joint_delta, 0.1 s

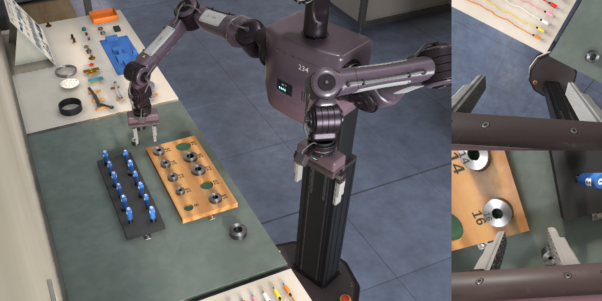R joints 53 91 -81 94 -62 -2 36, 338 -527 53, 0 0 -100, 84 -54 0, 56. L joints 162 47 -147 108 -84 41 129, 428 321 401, 0 0 -100, 0 -100 0, 110. Torso joints 879. Base. Camera 1320 921 1350, -55 -56 -62, -71 70 -1

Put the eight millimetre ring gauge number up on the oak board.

R491500506413504541435500 B500500500
